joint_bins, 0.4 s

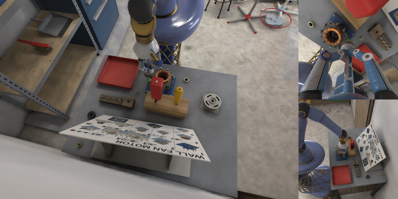R joints -24 20 -24 125 13 38 67, 422 19 175, 0 1 -100, 23 -97 -1, 1, tips 0 -11 146, 6 4 146, -7 5 146. Torso joints 594. Base. Camera 800 142 688, -41 -14 -90, -23 97 -5

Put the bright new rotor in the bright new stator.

111 130 141 142 131 111 138 11 128 128 128 128 128 128 128 128 128 128 128 128 128
